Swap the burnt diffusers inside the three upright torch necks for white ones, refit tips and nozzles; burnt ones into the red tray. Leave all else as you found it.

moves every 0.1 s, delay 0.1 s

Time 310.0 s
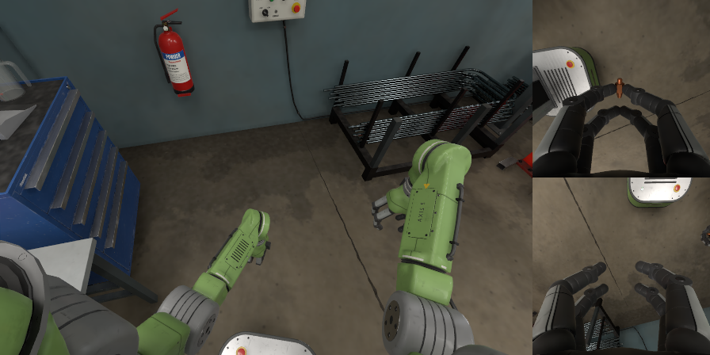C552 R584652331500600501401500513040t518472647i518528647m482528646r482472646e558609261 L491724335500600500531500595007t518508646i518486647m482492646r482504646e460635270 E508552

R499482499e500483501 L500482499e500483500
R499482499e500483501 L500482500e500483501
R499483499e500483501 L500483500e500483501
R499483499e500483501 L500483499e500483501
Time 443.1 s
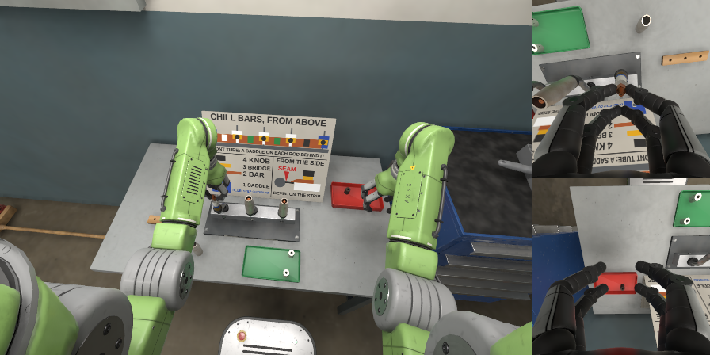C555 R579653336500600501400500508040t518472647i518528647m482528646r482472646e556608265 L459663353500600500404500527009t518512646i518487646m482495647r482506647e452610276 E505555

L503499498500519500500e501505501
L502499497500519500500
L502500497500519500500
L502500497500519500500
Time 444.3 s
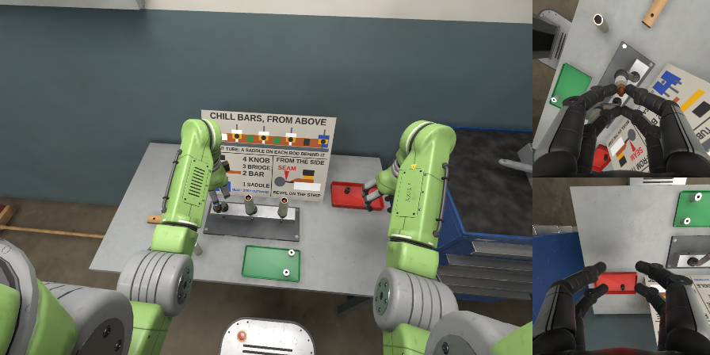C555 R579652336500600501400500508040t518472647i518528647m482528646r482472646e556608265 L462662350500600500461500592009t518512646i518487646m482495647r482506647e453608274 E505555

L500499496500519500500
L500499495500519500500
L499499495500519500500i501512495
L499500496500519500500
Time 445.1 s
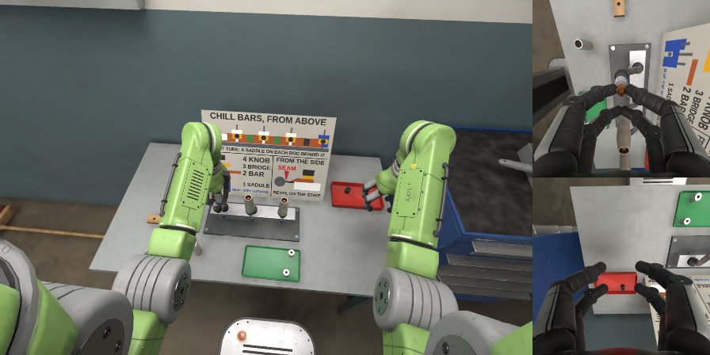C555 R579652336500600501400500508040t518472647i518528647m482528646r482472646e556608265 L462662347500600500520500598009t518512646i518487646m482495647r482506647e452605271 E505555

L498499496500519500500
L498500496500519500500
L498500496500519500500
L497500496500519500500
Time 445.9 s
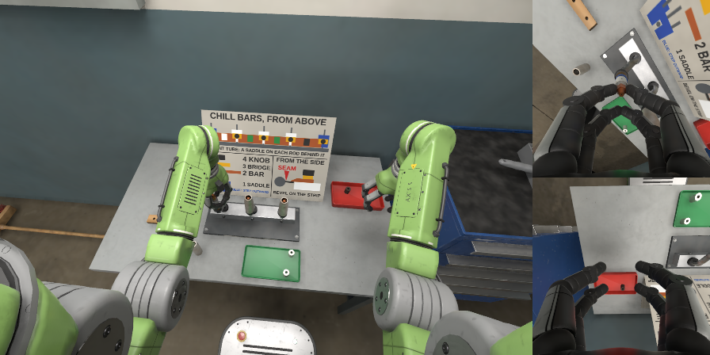C555 R579652336500600501400500508040t518472647i518528647m482528646r482472646e556608265 L461662345500600500571500570009t518512646i518487646m482495647r482506647e452606269 E505555

L496500497500519500500
L496500497500520500500t500489495i501511496
L496500497500519500500
L496500498500519500500
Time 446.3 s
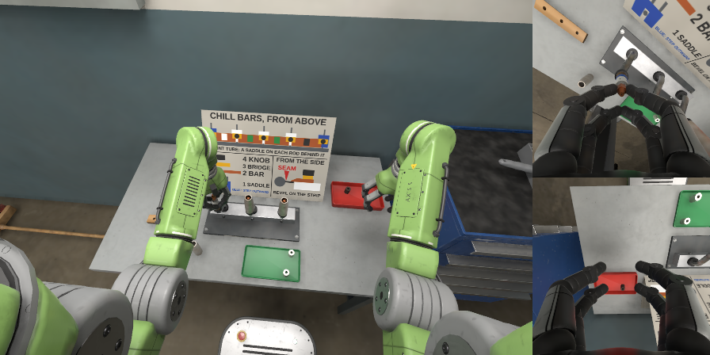C555 R579652336500600501400500508040t518472647i518528647m482528646r482472646e556608265 L459662344500600500589500546009t519513646i518488646m482495647r482506647e452607268 E505555

L496499498500518500500
L496500499500515500500
L497500499500511500500i501511496
Li501511496
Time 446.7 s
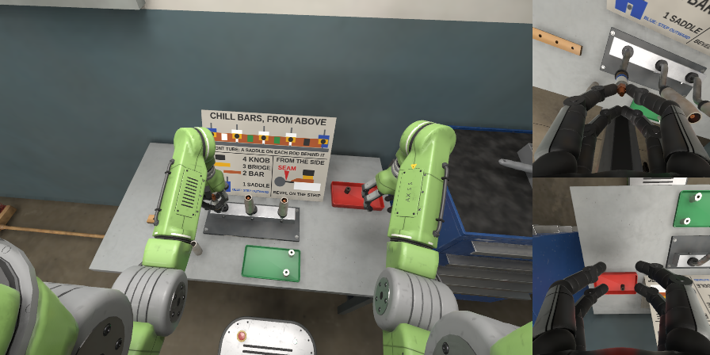C555 R579652336500600501400500508040t518472647i518528647m482528646r482472646e556608265 L458662344500600500598500521009t519512646i518488646m482495647r482506647e451607267 E505555

L498500499500501500500i501511496
Li501511496
Li501511496
Li501511496
Li502511496
Li502511496
Li502511496
Lt500491496i501508497m500512494r500488494
Lt500497499i500503499m500504498r500496498
Lt500501500i500499500m500499500r500501500
Lt500501500m500499500r500501500
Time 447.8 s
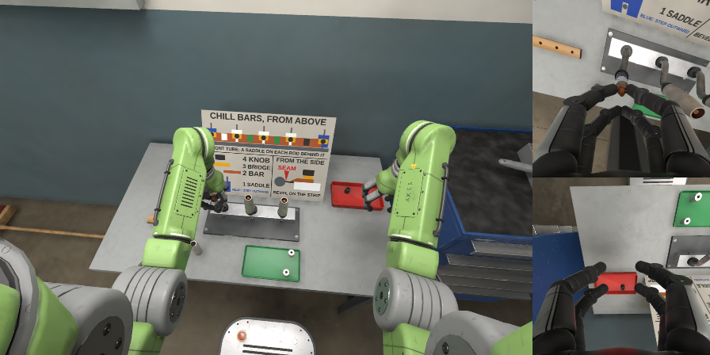C555 R579652336500600501400500508040t518472647i518528647m482528646r482472646e556608265 L458662344500600500599500515010t519513646i518487646m482495647r482506647e451607267 E505555

Lt500501500i500498500m500498500r500502500
Lt500502500i500497500m500498500r500502500
Lt500505500i500494500m500493500r500507500
Lt500508500i500494501m500487500r500511500
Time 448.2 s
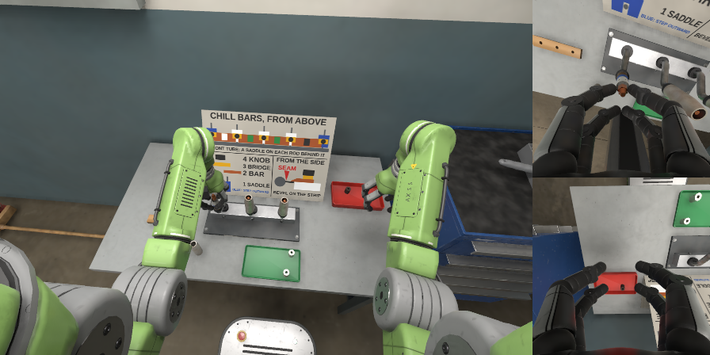C555 R579652336500600501400500508040t518472647i518528647m482528646r482472646e556608265 L458662344500600500599500516016t519516647i518485646m482492647r482509647e451607267 E505555

Lt500505500
Lt500501500i500498500m500493500
Lt500498500
Re500499501 L501499500500496500500e500507503
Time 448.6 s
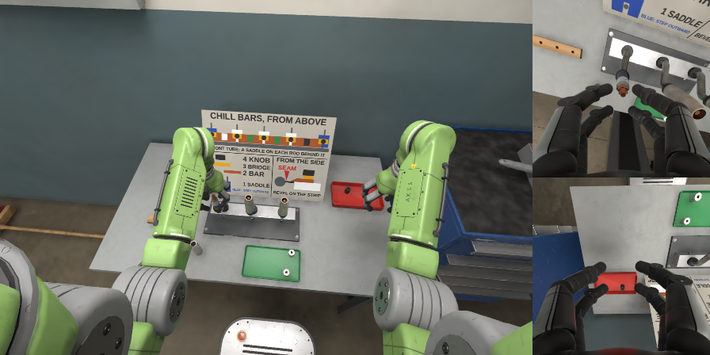C555 R579652336500600501400500508040t518472647i518528647m482528646r482472646e556608265 L458662344500600500599500516026t519522647i518480647m482480647r482519647e451607267 E505555

L501499500500491500500
L502499500500486500500t500499500
L502499500500483500500
L503500499500481500500
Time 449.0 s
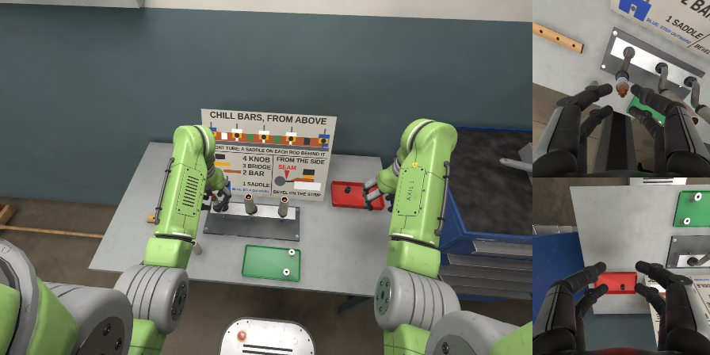C555 R579651336500600501400500508040t518472647i518528647m482528646r482472646e556606265 L458661344499600500595501531025t519520647i518480646m482480647r482520647e452608268 E505555

L503500499500480500500
L502499500500480500500
L502500500500481500500
L502500501500481500500
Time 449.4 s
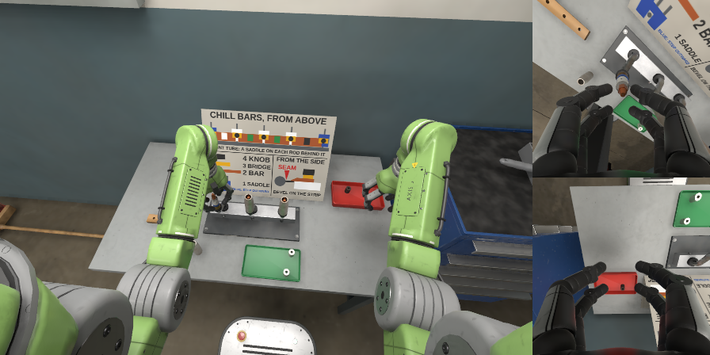C555 R579651336500600501400500508040t518472647i518528647m482528646r482472646e556607265 L460661344500600499581501558024t519520647i518480646m482480647r482520647e452610269 E505555

L502500501500481500500
L503499501500481500500
L503499501501480500500
L501500502501480500500
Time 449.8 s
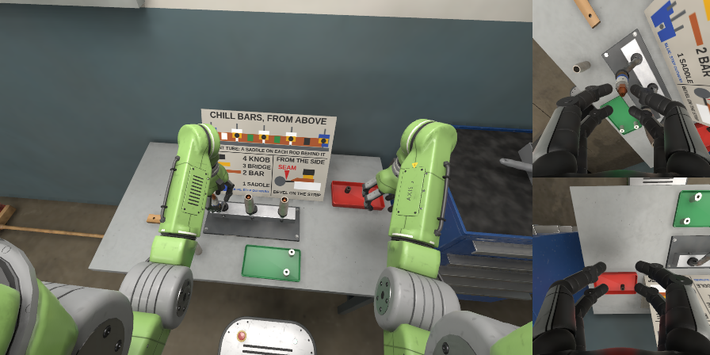C555 R579651336500600501400500508040t518472647i518528647m482528646r482472646e556607265 L461661345500600499561501579024t519520647i518480646m482480647r482520647e452611270 E505555

L501500502500481500500
L501499502500481500500
L501499502500481500500
L500499502500481500500
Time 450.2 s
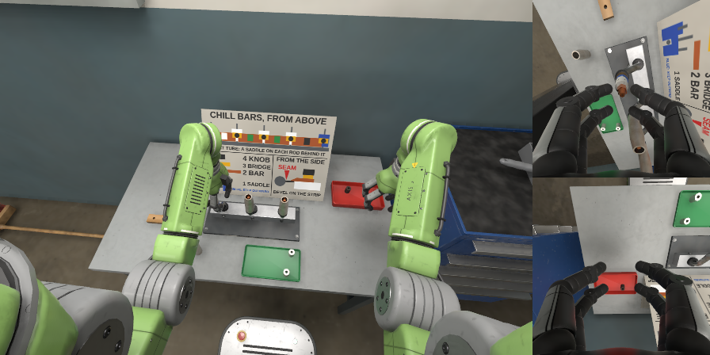C555 R579651336500600501400500508040t518472647i518528647m482528646r482472646e556607265 L462661347500600500535500594024t519520647i518480646m482480647r482520647e453613271 E505555

L500500501500481500500
L500499502500481500500
L500499502500481500500
L500500502500480500500
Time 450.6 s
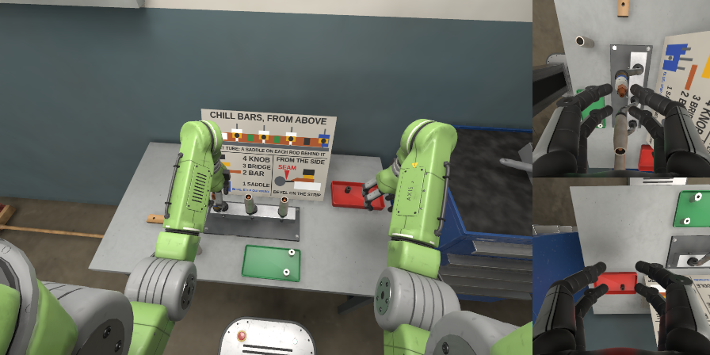C555 R579651336500600501400500508040t518472647i518528647m482528646r482472646e556607265 L462661348500600499506501600024t519520647i518480646m482480647r482520647e453615273 E505555

L500500502501480500500
L499500502501481500500
L499500502500481500500
L499499502500481500500
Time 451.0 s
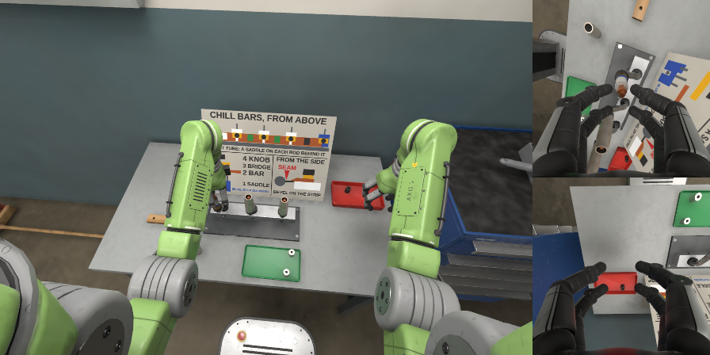C555 R579651336500600501400500508040t518472647i518528647m482528646r482472646e556607265 L462661349500600500476500597024t519520647i518480646m482480647r482520647e453616274 E505555

L499499502500481500500
L499499502500481500500
L499499501500481500500
L498499501500481500500
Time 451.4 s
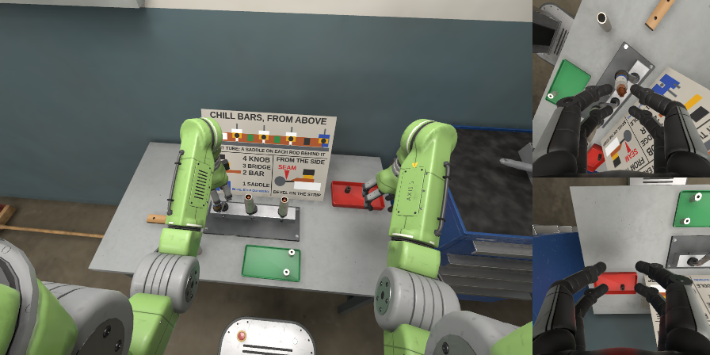C555 R579651336500600501400500508040t518472647i518528647m482528646r482472646e556607265 L462661351500600499449500586024t519520647i518480646m482480647r482520647e453617276 E505555

L497499501500480500500
L497499501500480500500
L498500501500481500500e499500502
L498499502501481500500
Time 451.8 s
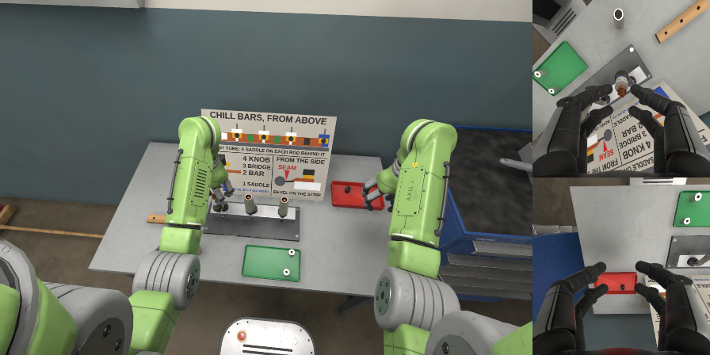C555 R579651336500600501400500508040t518472647i518528647m482528646r482472646e556607265 L461661352500600499426500567024t519520647i518480646m482480647r482520647e453619277 E505555

L497499502501481500500
L497500501500481500500
L497500500500481500500
L497499500500481500500
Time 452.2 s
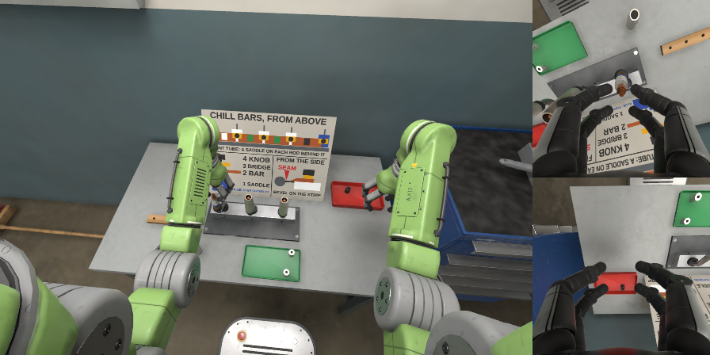C555 R579652336500600501400500508040t518472647i518528647m482528646r482472646e556607265 L460662353500600500409500543024t519520647i518480646m482480647r482520647e453620278 E505555

L497499500500481500500
L497499500500481500500
L497499499500480500500
L496500499500480500500
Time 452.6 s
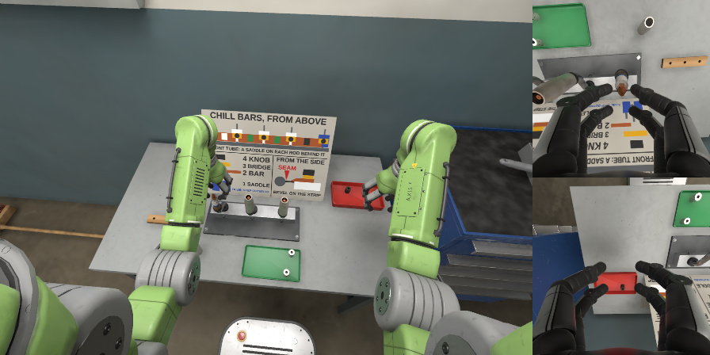C555 R579652336500600501400500508040t518472647i518528647m482528646r482472646e556607265 L458661353500600500401500514024t519520647i518480646m482480647r482520647e452621279 E505555

L497500499500481500500
L497500499500481500500
L497499499501481500500e499500500
L497499499500481500500e499498499
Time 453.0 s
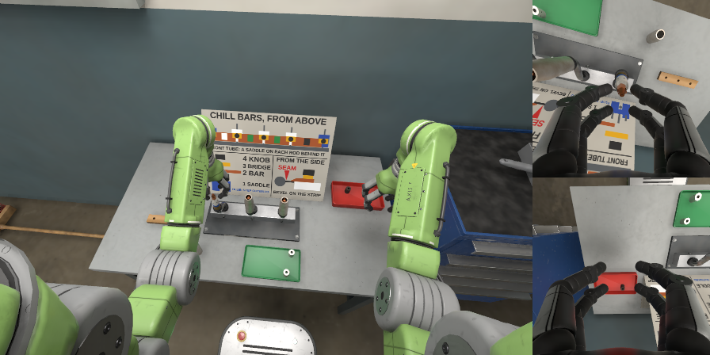C555 R579652336500600501400500508040t518472647i518528647m482528646r482472646e556607265 L457662353500600500401500484024t519520647i518480646m482480647r482520647e452623280 E505555

L496500498500481500500e499497500
L496500498500481500500e499499500
L497499498500481500500
L498500498500480500500
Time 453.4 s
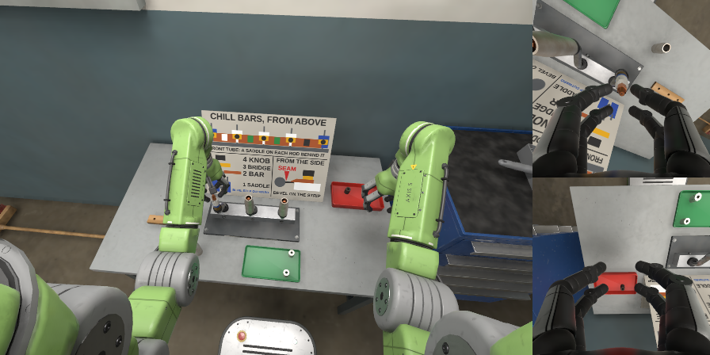C555 R579653336500600501400500508040t518472647i518528647m482528646r482472646e556607265 L456663353500600500410500456024t519520647i518480646m482480647r482520647e452623279 E505555

Re500501501 L497500498500480500500e499500498
L497499497501481500500e499499498
L497499497501481500500e499501498
Re500502501 L498499497500481500500e499499499
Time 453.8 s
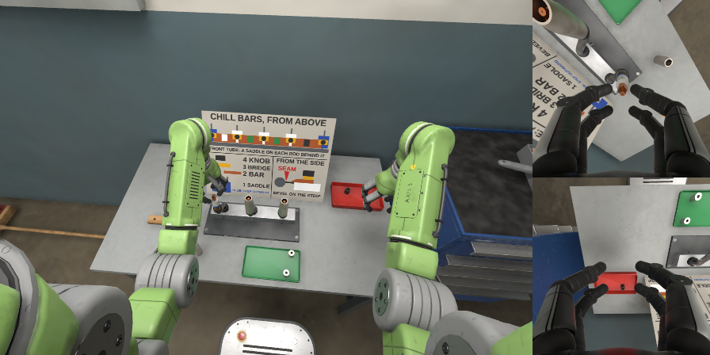C555 R579653336500600501400500508040t518472647i518528647m482528646r482472646e556608264 L454663352500600500427500432024t519520647i518480646m482480647r482520647e451624278 E505555

L498499497500481500500e499499499
L498500497500481500500e499501499
Re500501501 L498500496500480500500e499500498
L498499496500480500500
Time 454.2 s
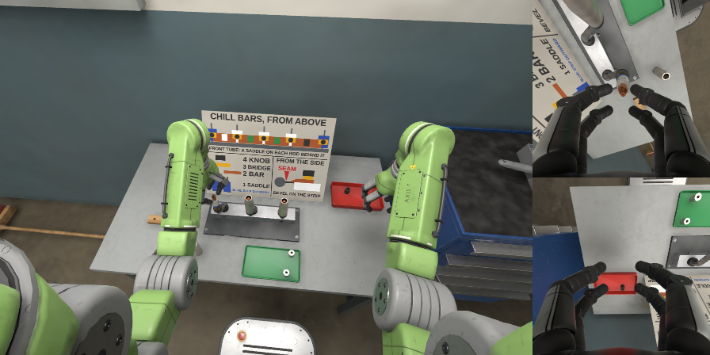C555 R579653336500600501400500508040t518472647i518528647m482528646r482472646e556608265 L454663352500600500450500413024t519520647i518480646m482480647r482520647e451624277 E505555

L498499495500481500500
L498500496500481500500
L498500496500481500500
L499499496500481500500
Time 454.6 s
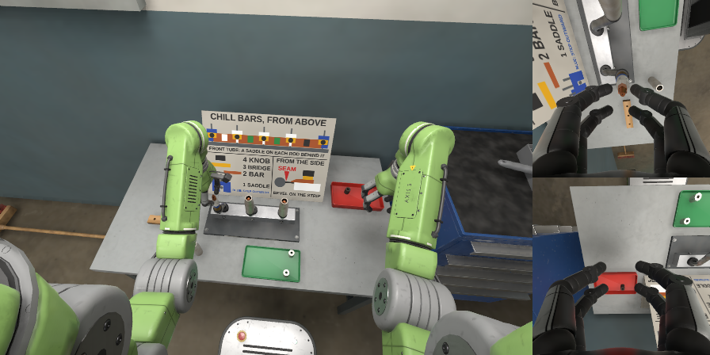C555 R579653336500600501400500508040t518472647i518528647m482528646r482472646e556609265 L453663350500600500478500402024t519520647i518480646m482480647r482520647e451625276 E505555

L499499496500481500500
L499499496500481500500
L499500496500480500500
L500500496500480500500
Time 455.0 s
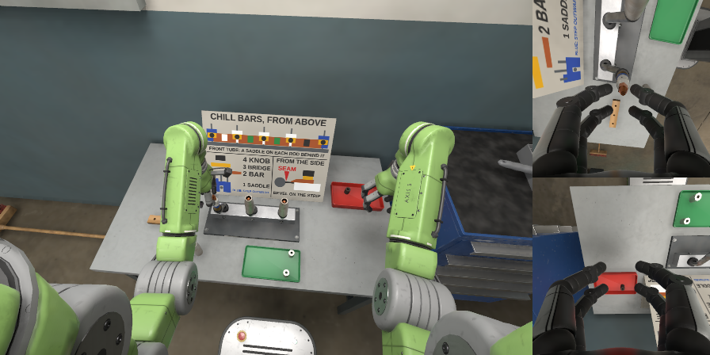C555 R579653336500600501400500508040t518472647i518528647m482528646r482472646e556609265 L452663349500600500508500400024t519520647i518480646m482480647r482520647e451626276 E505555

L501499497500481500500
L501499496500481500500
L501498496500482500500
L501499496500485500500
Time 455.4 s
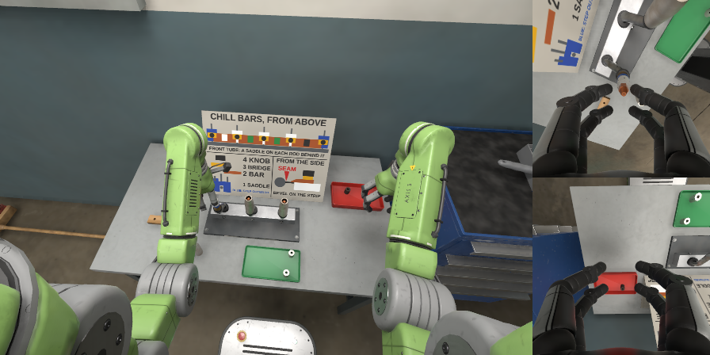C555 R579653336500600501400500508040t518472647i518528647m482528646r482472646e556609265 L453663347500600500537500407024t519520647i518480646m482480647r482520647e451628275 E505555

L500500497500489500500
hold
L500499499500498500500
hold
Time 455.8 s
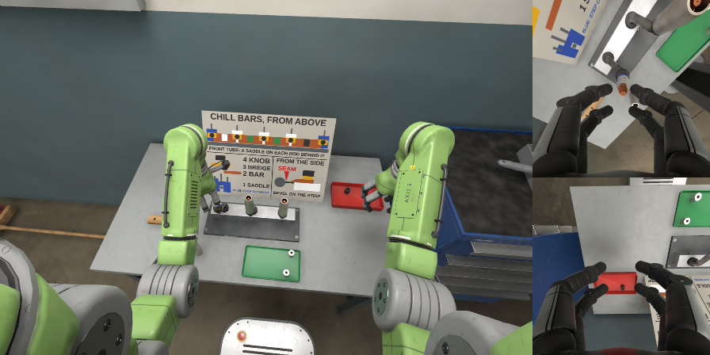C555 R579653336500600501400500508040t518472647i518528647m482528646r482472646e556609265 L453663347500600500549500413024t519520647i518480646m482480647r482520647e451629275 E505555

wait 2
Lt500497500i500502500m500504499r500496499
L500500498t500498500
Lt500495498i500507498m500509497r500491497e500498498
Lt500498500i500503500m500501500r500499500
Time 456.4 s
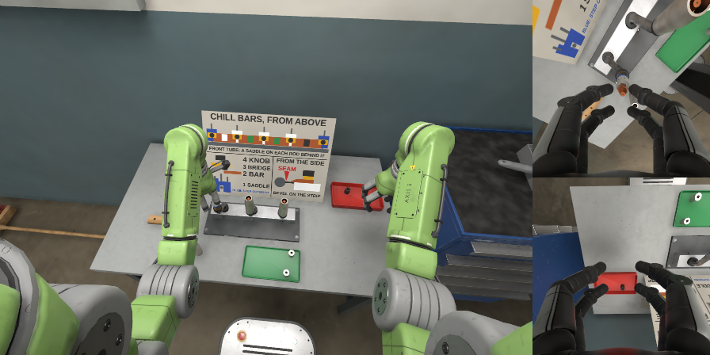C555 R579653336500600501400500508040t518472647i518528647m482528646r482472646e556609265 L453663346500600500549500413020t519518646i518481646m482483646r482516646e451629274 E505555

Lt500497499i500504499m500503499r500497499
Lt500494498i500508497m500507497r500493497
Lt500494498m500508497r500492497
Lt500492497i500510496m500510496r500490496
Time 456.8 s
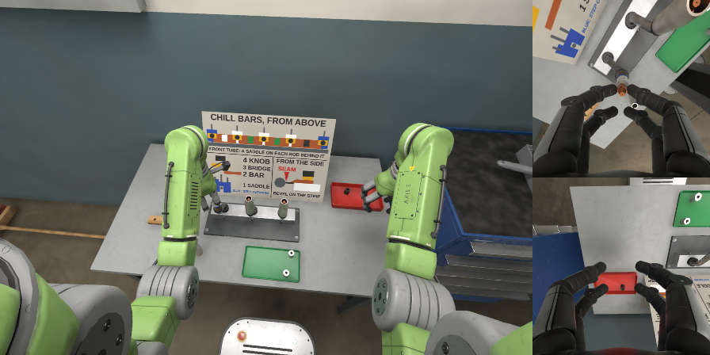C555 R579654336500600501400500508040t518472647i518528647m482528646r482472646e556609265 L453664346500600500549500413011t519514645i518487645m482490644r482510644e451629274 E505555

Lt500492497r500493498
Lt500491497i500510496m500506498r500494498
hold
hold
Lm500506498
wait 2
L499499500500504500500
